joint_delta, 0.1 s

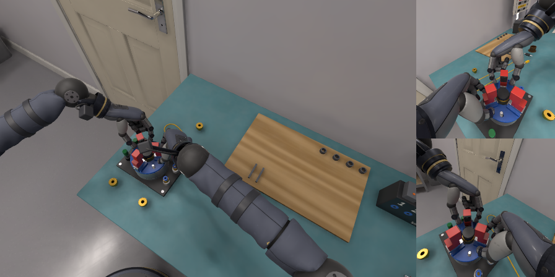R joints 82 46 -89 106 67 -44 64, 566 -69 91, -10 46 -88, 98 21 0, 22, tips 15 21 125, 15 72 126, 7 44 72, -10 41 65, -21 39 59. L joints 68 24 -62 75 94 -65 1, 588 2 91, -35 -31 -88, -67 74 0, 21, tips 15 -22 124, 15 -72 125, 6 -43 72, -10 -40 66, -22 -40 58. Torso joints 661. Camera 283 -260 703, 51 10 -86, 23 -97 2

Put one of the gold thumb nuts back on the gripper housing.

R528512495505533494486499t500500500i500499500m500500502r500500500l500500500 L515500506493508485500499t500501500i500500500m500500502r500500500l500500501
